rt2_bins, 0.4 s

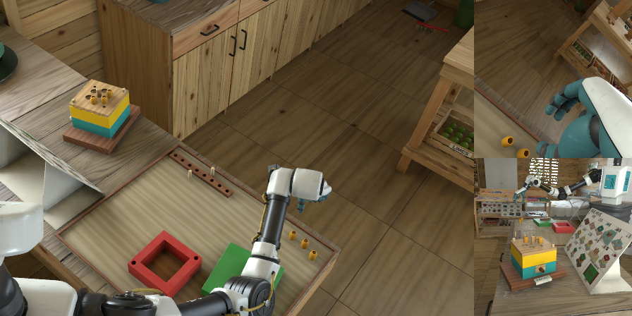R 530 -593 195, 0 0 -100, 87 -48 0, 36, tips 15 21 124, 23 72 125, 6 72 125, -10 40 66, -22 39 60. Base. Camera -357 -306 1288, 69 -6 -72, 2 -100 10

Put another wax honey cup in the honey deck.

0 128 129 60 129 129 98 153 128 128 128 128 128 128 128 128 128 128 128 128 128 128 128 128 128 128
